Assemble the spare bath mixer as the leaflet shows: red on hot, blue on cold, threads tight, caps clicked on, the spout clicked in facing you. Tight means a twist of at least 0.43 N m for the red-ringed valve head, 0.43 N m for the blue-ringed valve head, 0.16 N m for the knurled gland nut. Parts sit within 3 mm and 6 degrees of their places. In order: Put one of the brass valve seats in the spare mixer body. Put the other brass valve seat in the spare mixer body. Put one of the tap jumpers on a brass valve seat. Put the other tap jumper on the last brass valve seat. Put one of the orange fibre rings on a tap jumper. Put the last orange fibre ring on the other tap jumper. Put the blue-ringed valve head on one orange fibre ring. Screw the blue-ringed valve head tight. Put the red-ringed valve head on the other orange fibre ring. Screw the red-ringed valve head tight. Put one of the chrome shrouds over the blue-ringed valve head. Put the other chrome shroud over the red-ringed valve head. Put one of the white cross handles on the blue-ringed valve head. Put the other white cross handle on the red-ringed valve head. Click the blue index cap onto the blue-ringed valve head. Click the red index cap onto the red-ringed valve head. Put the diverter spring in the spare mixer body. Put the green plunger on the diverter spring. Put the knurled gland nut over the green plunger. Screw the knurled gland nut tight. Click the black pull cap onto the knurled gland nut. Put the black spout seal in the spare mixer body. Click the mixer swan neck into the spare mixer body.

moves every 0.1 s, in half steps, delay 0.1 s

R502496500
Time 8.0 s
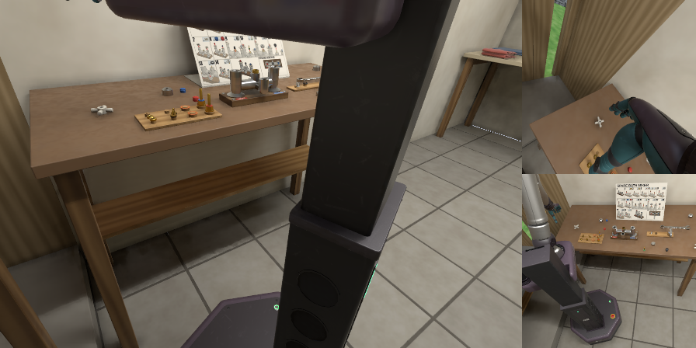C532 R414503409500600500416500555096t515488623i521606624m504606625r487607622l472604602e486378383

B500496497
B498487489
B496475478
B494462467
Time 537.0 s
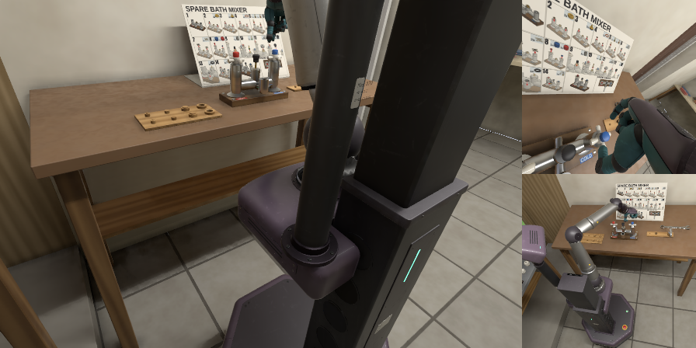C532 R512531510501600500519500598031t516515609i516581614m506543574r490540566l479539560e511474394

R629546605t500505499i501491498
R624562602i501495500e520544623
R616580594i500497500e526550619
R604596585i500499500e530552610
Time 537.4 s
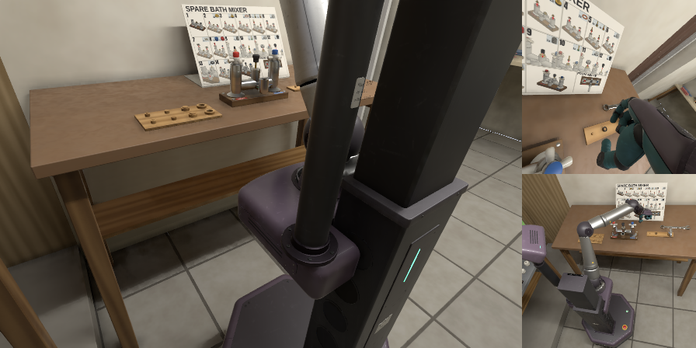C532 R532538527500600499519501598018t517523606i517570608m506543574r490540566l479539560e513479413

R583604567t500502500e529548590
R560604548t500503499i501495498r500500499l500500499e523540571
R535590527t500502500i500499500r499500500l500501500e513530546
R517570512t501504499i501496499m500500499r500500499l500500499
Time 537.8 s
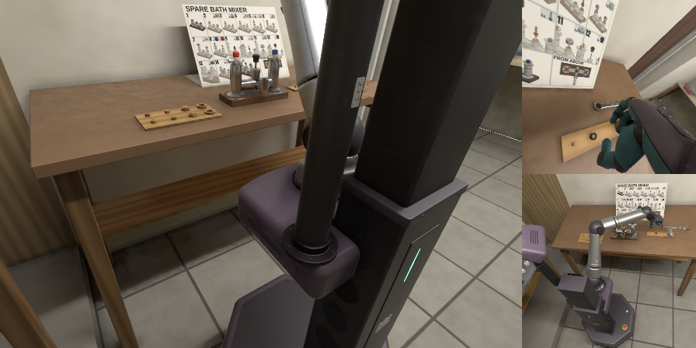C532 R547553539500600499518501598016t517525606i517568607m506543574r490540566l479539559e517487428

R507542503t500500501i499502501m500500501r500500501l500500501
R502520500
hold
Rt500499500i500501500
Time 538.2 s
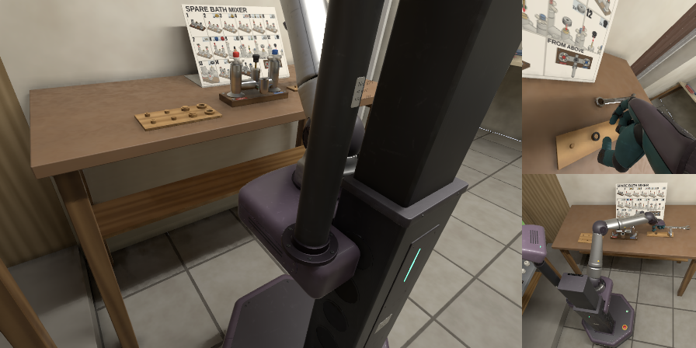C532 R549563541500600500518500598014t517526606i517567607m506543574r490540566l479539560e518489432

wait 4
R500496498
hold
hold
R500498498
R501502496
R503508493496500501500e516496500
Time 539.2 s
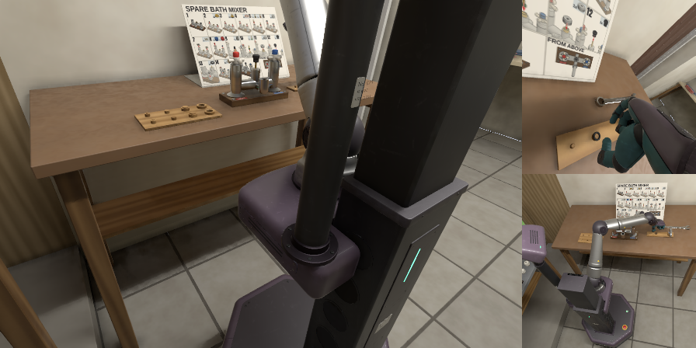C532 R549563541500600500519500598015t517525606i517568607m506543575r490540566l479539560e518489432

R504516491494502501500e531494501
R506520490492502502500e546490502
R506520490492502502500e553488500
R504514493e561486498
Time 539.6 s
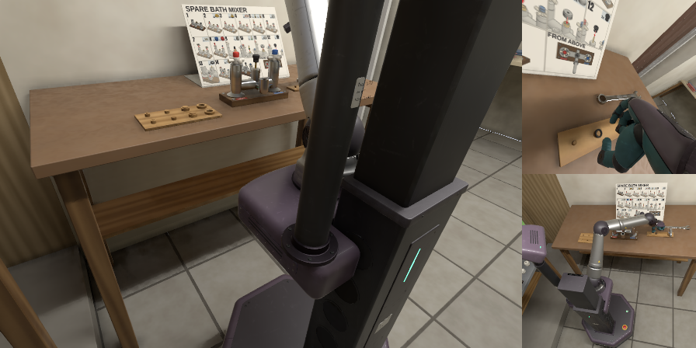C532 R549566540500600497519503598015t517525606i517568607m506543575r490540566l479539560e522488432

R501506496e567486495
R498496499502500500500e568486490
R496484501504498499500e563486487
R495474505506498499500e556488487
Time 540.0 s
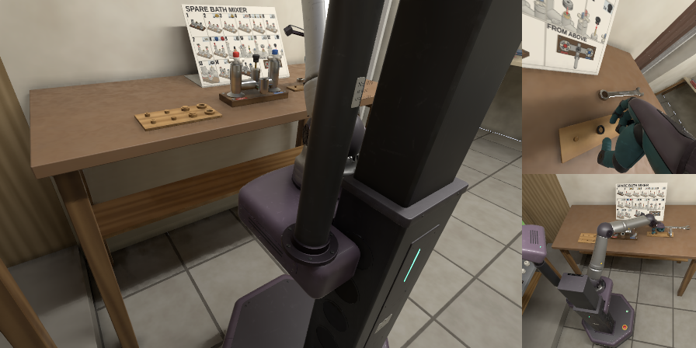C532 R550568539499600495520505598015t517525606i517568607m506543575r490540566l479539560e534485431

R495472505508498498500e546490487
R495474505508498500500e537492489
R497478503e523494493
R498486500e512498497
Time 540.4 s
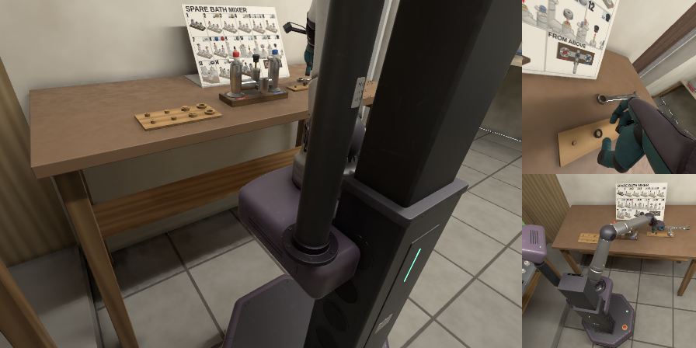C532 R549565540500600499519501598015t517525606i517568607m506543575r490540566l479539560e539484429

Re504500499
hold
hold
R501514498
R501530498
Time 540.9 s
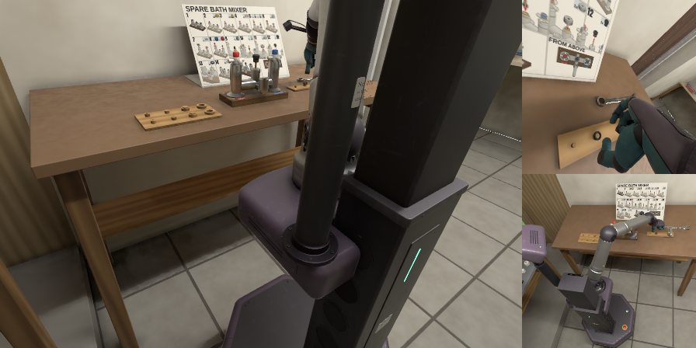C532 R549563540500600500518500598015t517525606i517568607m506543575r490540566l479539560e541484428

R501546498
R501548498
R501542498
R501530498
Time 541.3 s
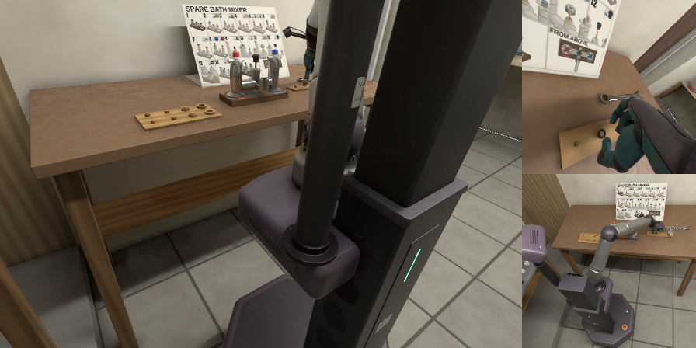C532 R549569540500600500518500598015t517525606i517568607m506543575r490540566l479539560e541485430

R500518498
hold
hold
hold
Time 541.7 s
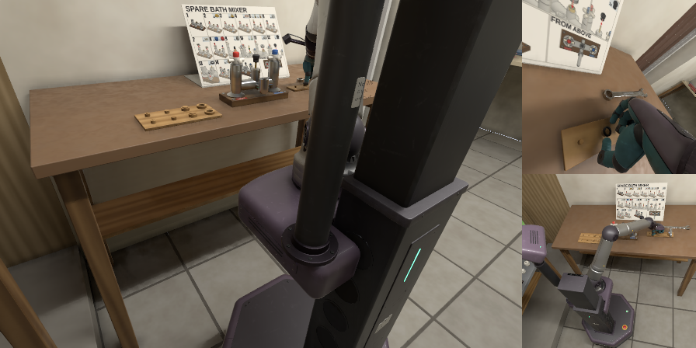C532 R549574540500600500518500598015t517525606i517568607m506543575r490540566l479539560e541486432

hold
Rt501505500i501495500
hold
Ri500495500
Rt500502500i500495500
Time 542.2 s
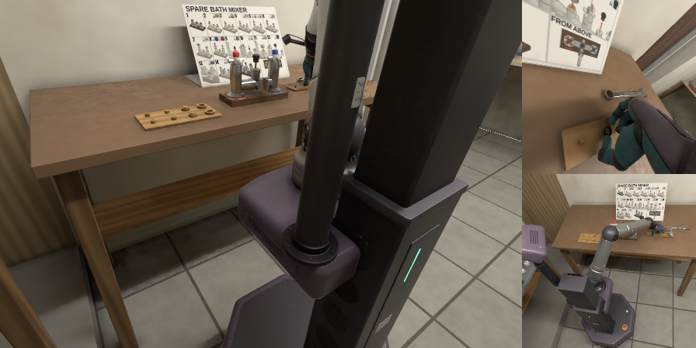C532 R549574540500600500518500598008t518530606i518564608m506543575r490540566l479539560e541486432

Ri500495500
Rt500502500i501495500
Rt500503500i501495500
Rt500502500i500499500
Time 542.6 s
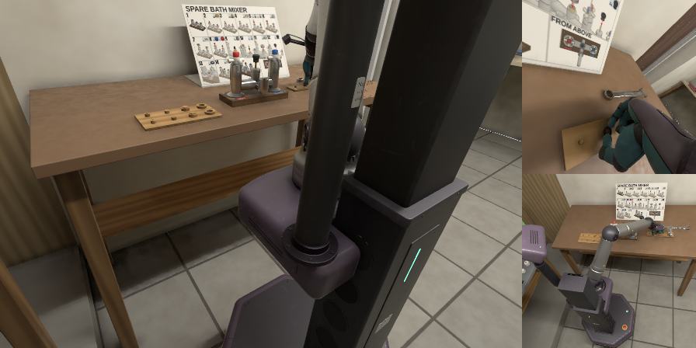C532 R549574540500600500518500598005t518531607i518559608m507543575r490540566l479539560e541486432

Rt500502499i500498499m500500499r500500499l500500499
Rt500502498i500497498m500500497r500500497l501500497
hold
Rm500500497r500500497
Rm500500497r500500497l500500497
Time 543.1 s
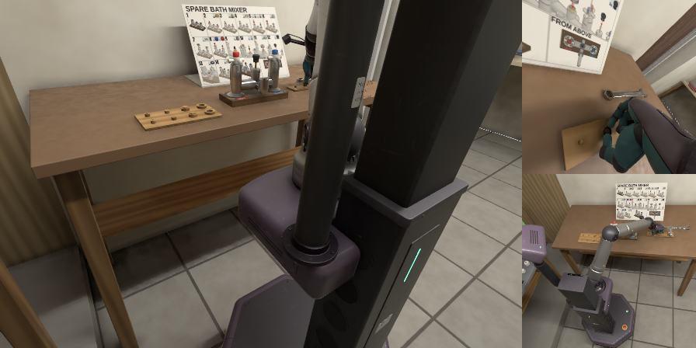C532 R549574540500600500518500598004t517532607i518559608m507543572r490540564l479539557e541486432

Rm500500497
hold
Rm500500497r500501498l500501499
hold
hold
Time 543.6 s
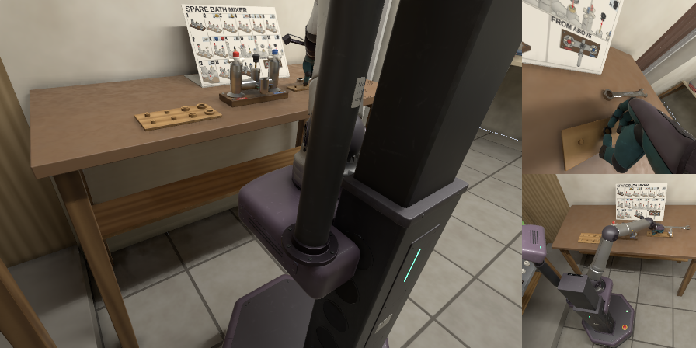C532 R549574540500600500518500598004t517532607i518559608m507543568r490540560l479540554e541486432

R501492498
R501482498
R499468494500502500500
R495454487500504500500
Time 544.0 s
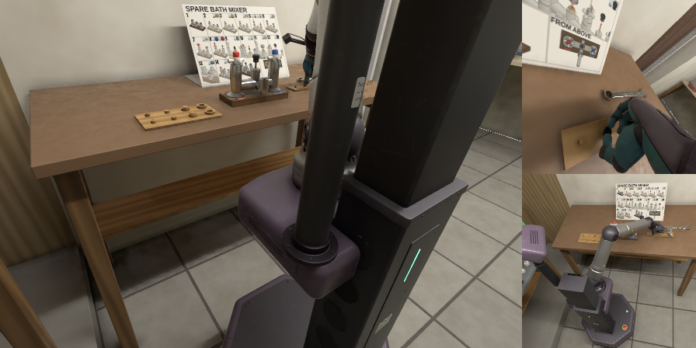C532 R549573540500600500518500598004t517532607i518559608m507543567r490541560l479540554e541486431

R487446472500510500500
R477440456500516500500
R466438434500524500500
R455440414500530498500
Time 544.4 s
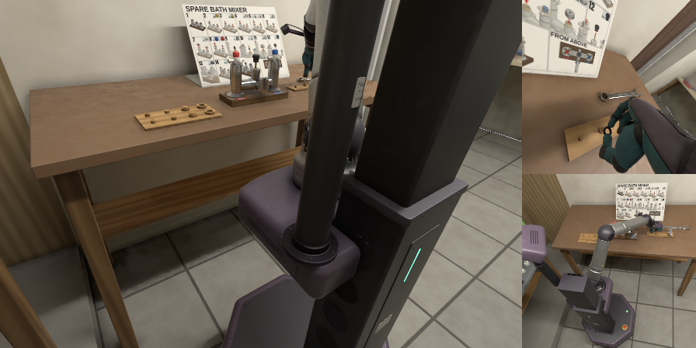C532 R547565536500600500524500597004t517532607i518559608m507543567r490541560l479540554e538482427

R443442396500538498500
R433448378500544500500
R422454366500550500500
R413460356500554500500
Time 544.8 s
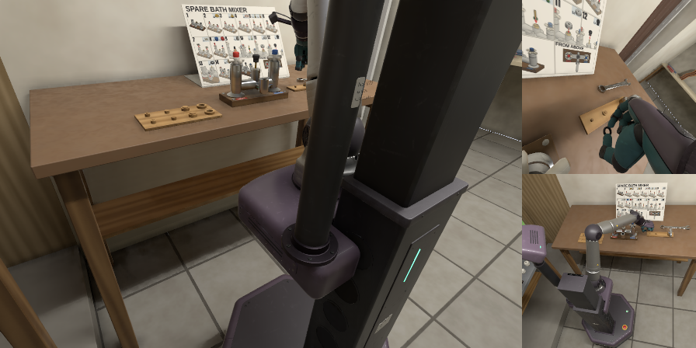C532 R537556520500600500543500590004t518532607i518559608m507543567r490541560l479540554e529475412

R407468355500558498500
R401478357500558498500e502482419
R399490374500556498500
R398504396500548498500
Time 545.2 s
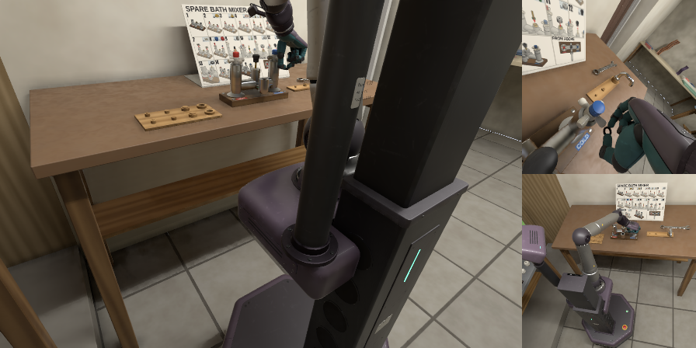C532 R520552495500600501571500570004t518532607i518559608m507543567r490541560l479540554e526470393

R410514431500538498500
R426520464498524499500
R450518487498514500500
hold
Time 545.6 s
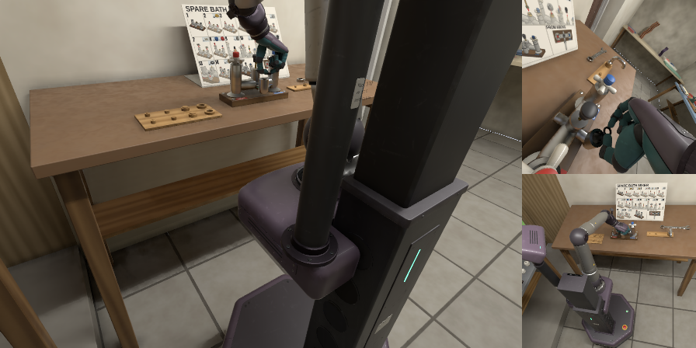C532 R509555487501600501582499558004t518532607i518559608m507543567r490541560l479540554e523470393

hold
hold
hold
hold
hold
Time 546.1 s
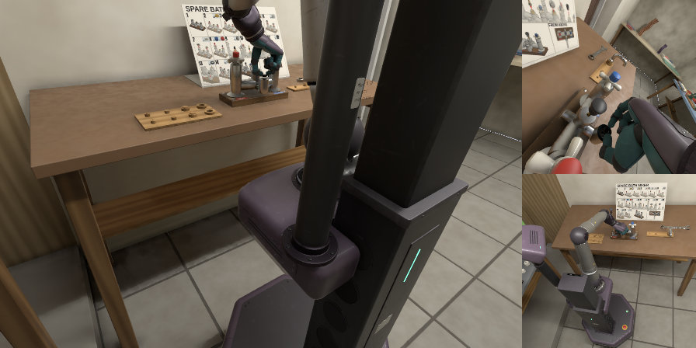C532 R506556487500600500583500557004t518532607i518559608m507543567r490541560l479540554e521471394

hold
R502498501
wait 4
R501500498
R501504498
R501506498
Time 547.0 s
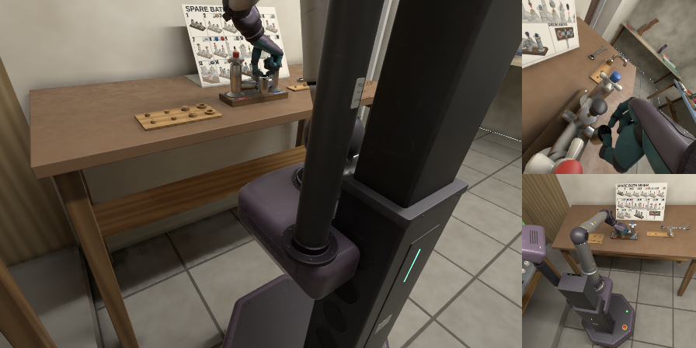C532 R506556487500600500583500556004t518532607i518559608m507543567r490541560l479540554e521471395

R502508500
R502506500
R502506500
R502504500
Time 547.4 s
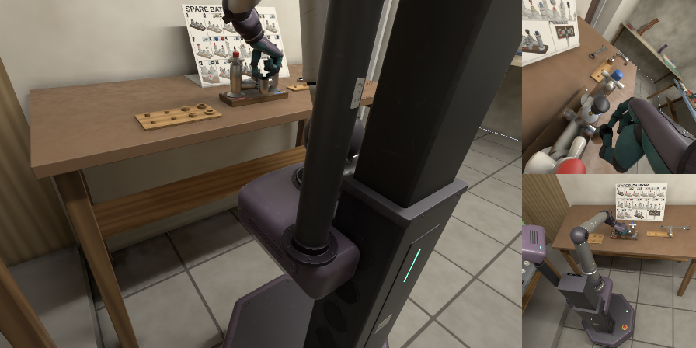C532 R506558487500600500582500557004t518532607i518559608m507543567r490541560l479540554e520471395

hold
R502502500
hold
R502498500
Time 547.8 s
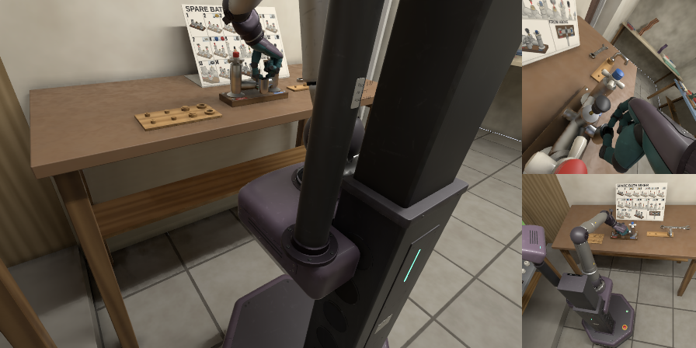C532 R506558487500600500582499557004t518532607i518559608m507543567r490541560l479540554e520471395

hold
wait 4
Rt500501499i501497499m500501500r500501499l500501499
R501496498i500499500m500501500l500500499
Rt500499500i500501500m500499500r500499500l500499500
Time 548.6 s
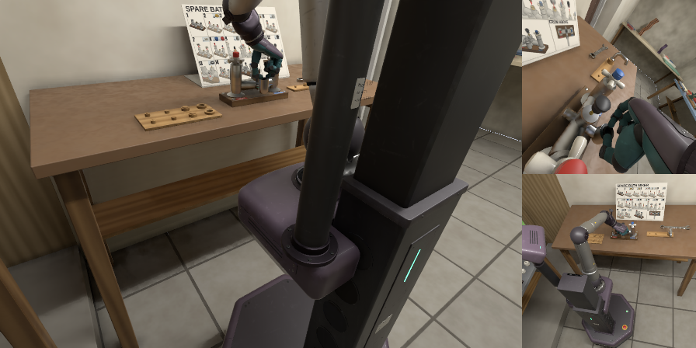C532 R506558487500600501582499557004t518532607i518559608m507544567r490541560l478540554e520471395

Rt500497501i499503500m500499500r500499501l500499501
Rt499494500i499505500l500500501
R502496500i499505500
Rt500498500i500504500m500500501
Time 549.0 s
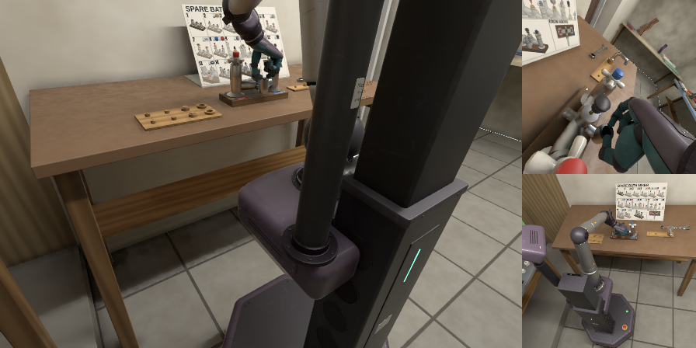C532 R506558487500600500582499557008t517529607i518562608m507543567r490540560l478540554e520471395

Rm500500504r500500502l501500502
Ri500502500m500500506r500500504l501499504
Rr500500504
R502494500m500501504
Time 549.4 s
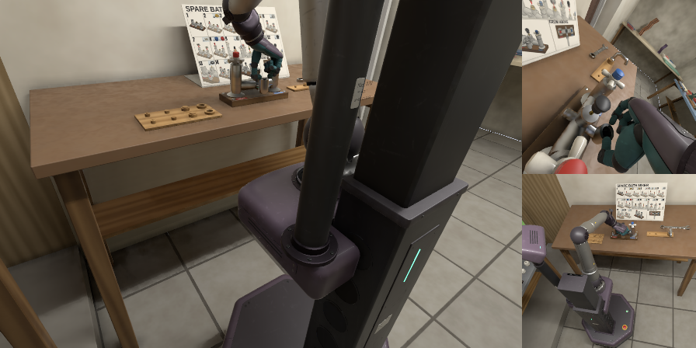C532 R506558487500600500582500557012t517527607i518566608m507543570r490540562l479539556e520471395

R502484500r500500502l500500502
R506468499
R517444494
R535422492
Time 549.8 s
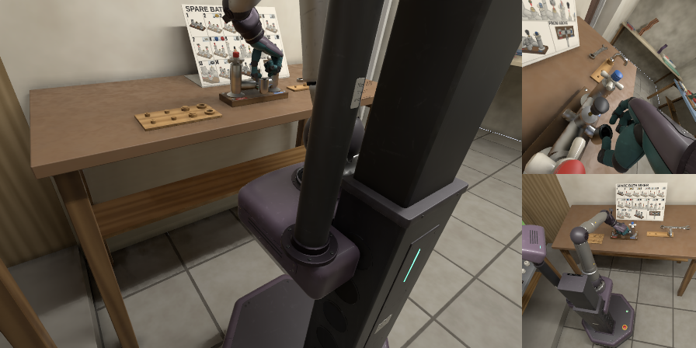C532 R506556487500600500583499556013t517527607i518567608m507544574r490540565l479539559e521471395

R564410485
R592408479
R605426475
R605448475498500500500
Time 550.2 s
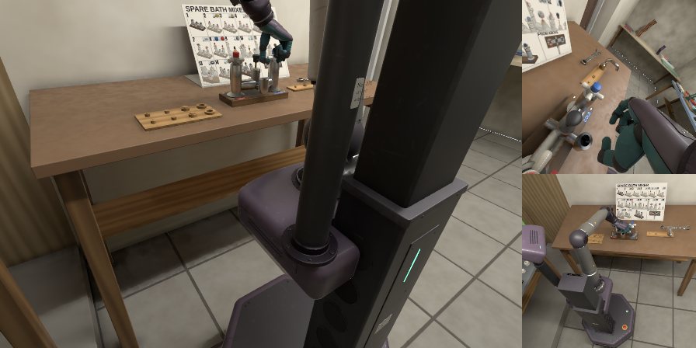C532 R514544485500600501582500557013t517527607i518567608m507544574r490540565l479539560e528469389

R584476480
R562496485
R537500491
hold
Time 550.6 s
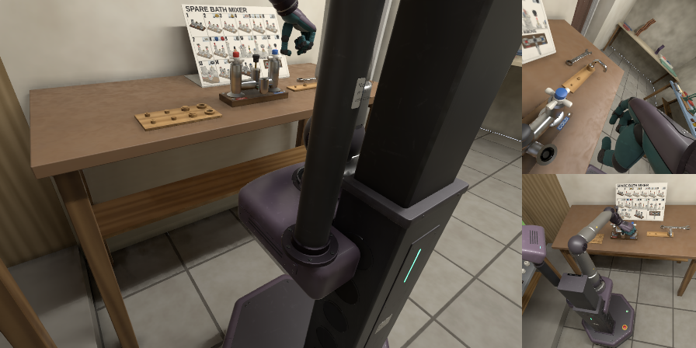C532 R528539482500600500582500557013t517527607i518567608m507544574r490540566l479539560e535468382

R508498498
hold
hold
hold
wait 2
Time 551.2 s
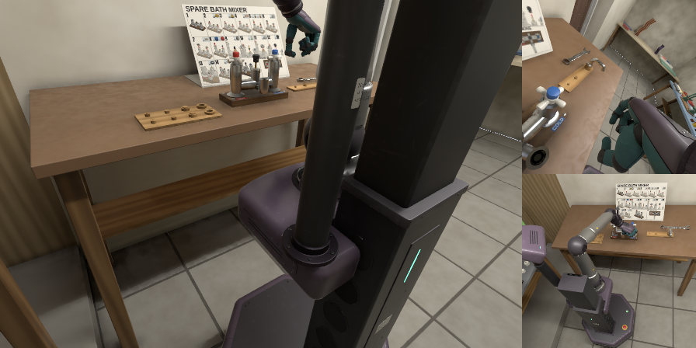C532 R530539482500600500582500557013t517527607i518567608m507544574r490540566l479539560e536468381

R500494500
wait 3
Ri500501502
Rt501495507i499508510m499500510
Rt501482516i501522517m498510531
Rt499470516i502529514m499540547
Rt498467509i505526507m500553540
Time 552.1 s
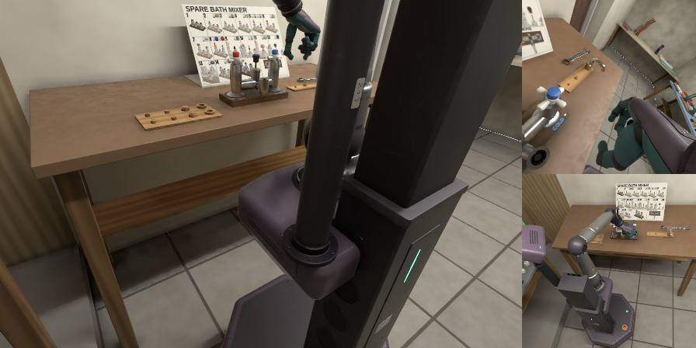C532 R530539482500600500582500557033t518516619i517583622m505547596r490540566l479539560e536468381

Rt498479501i506514501m501546520
Rt498489499i505508499m501528503
Rm501514499
hold
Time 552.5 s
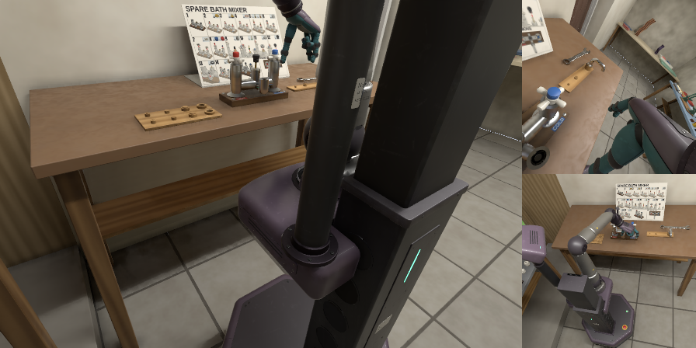C532 R530539482500600500582500557096t515488623i524605625m506603626r490540566l479539560e536468381

hold
R508486508t500510501i500489501m500488500
R518476525t500516501i500488501m500488500
R537470551500502502500t500515501i500488500m500488500
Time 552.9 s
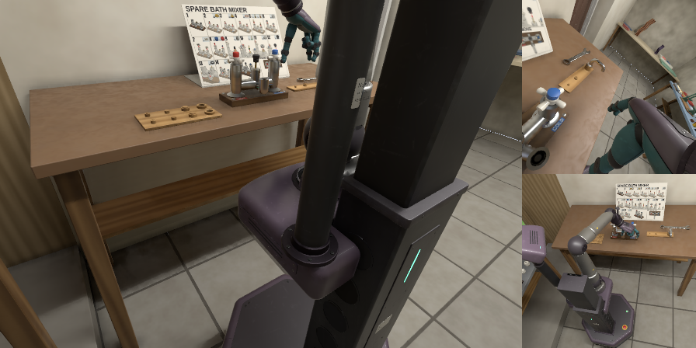C532 R531538482500600500582500557090t515493624i524599626m506599626r490540566l479539560e536468381

R555472579502502501500t500512500i500490500m500488500
R574476608t500514500i500489500m500488500
R588480629502502501500t500514500i500488500m500488500
R594486640502502501500t500512500i500489500m500488500
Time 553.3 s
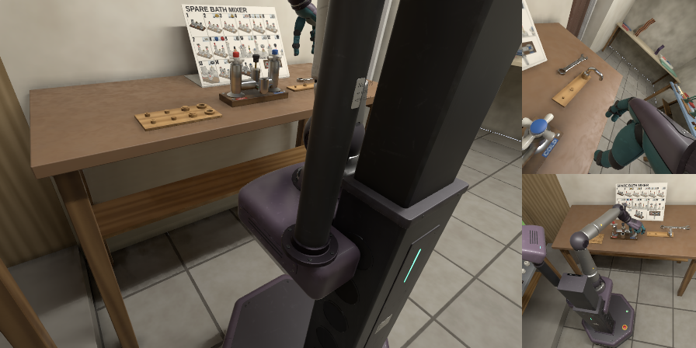C532 R539535495499600500583501556058t515511624i524584626m506584625r490540566l479539560e531469388

R600492645504502501500t500505500i500492500m500492500
R600500647t500502500i500498500m500498500l500500499
R602506647504502501500t500501500i500495500m500496500l501500500
R602514647504502501500t500503500m500496500l501500500
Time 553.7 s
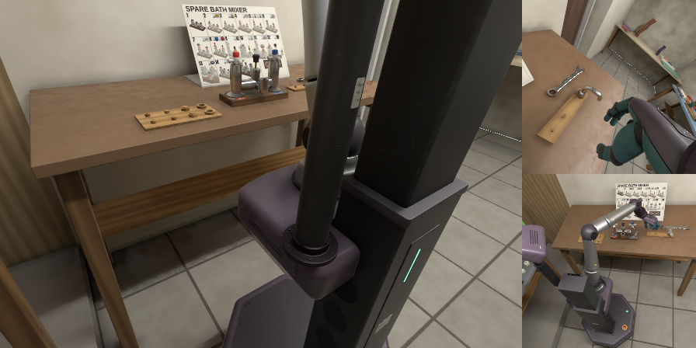C532 R554534518499600501584501555041t515519624i524576626m506576625r490540565l479539559e525474409

R597524642505502503500t500502500i500497500m500498500
R587534628t500506499i499497499m500497499r500500498l500500498
R574540606504502501500t500501500i500498500m500498500r500500501l499500500
R552544574t500505499i500497499m500496499r500500499l500500499
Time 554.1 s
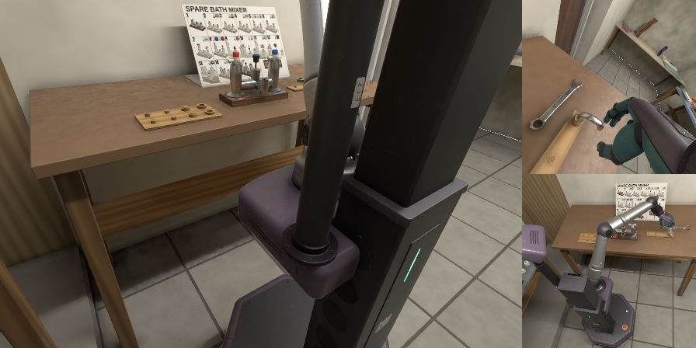C532 R569538540498600502584501554033t515523624i524571625m506572625r490540565l479539559e529487432

R531540546t500499500i500501500m500501500r500500501l500500501
R516528523504500501500m500501500
hold
hold
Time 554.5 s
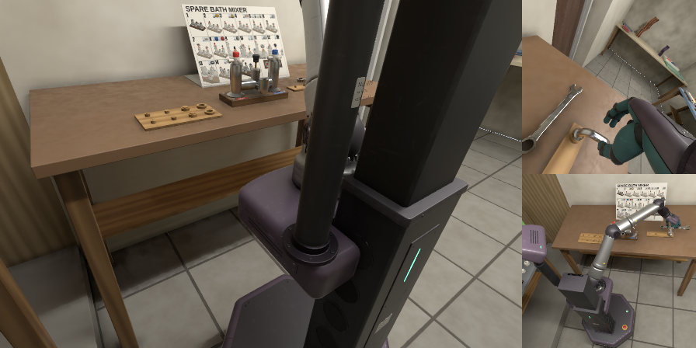C532 R574545548497600503584500554032t515523624i524571625m506571625r490540565l479539559e534496443

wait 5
R499496496
hold
hold
hold
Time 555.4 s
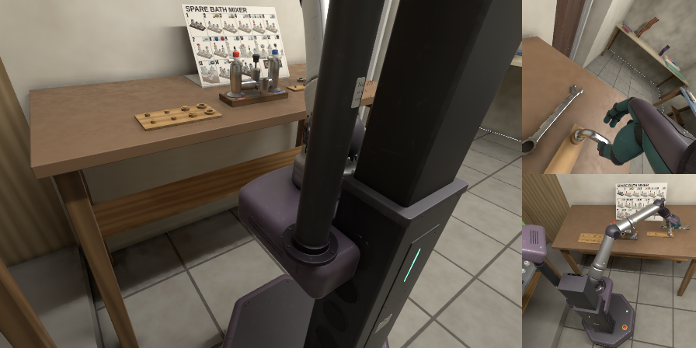C532 R574545549497600504584500554033t515523624i523571625m506571625r490540566l479539559e534496442

R499514496500496498500
R497530497500494498500
R498542499498492499500
R498544499500494498500
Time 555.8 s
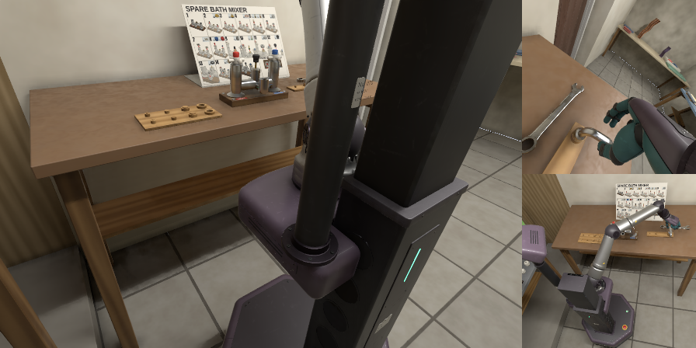C532 R574548548498600504583500555033t515523624i523571625m506571625r490540566l479539559e533496442

R500538498500496498500
R500530498
hold
R500506498
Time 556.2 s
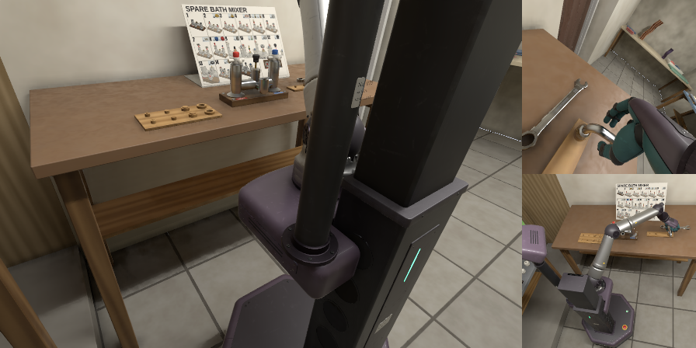C532 R574554548498600503582500557033t515523624i523571625m506571625r490540566l479539559e533496442

hold
hold
hold
Rt500504500i500496500m500496500
hold
